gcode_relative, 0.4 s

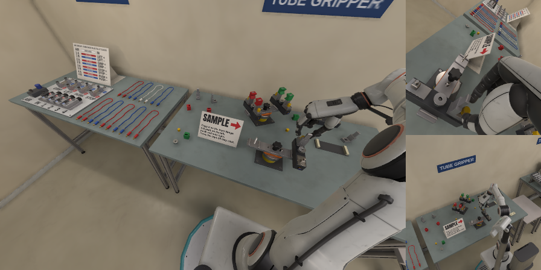R 574 -99 174, 0 0 -100, 0 100 0, 12, tips 22 43 177, 22 90 178, 9 62 101, -14 58 91, -31 56 82. Base. Camera 14 185 643, 61 25 -76, 38 -93 0

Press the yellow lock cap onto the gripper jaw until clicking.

G91 G1 X0.2 Y-18.6 Z5.4 A0.0 B0.0 C0.0 S11.1
M100 (middle) -0.1 -0.2 2.4
M100 (ring) 0.0 -1.1 1.9
M100 (little) 0.0 -0.2 2.2
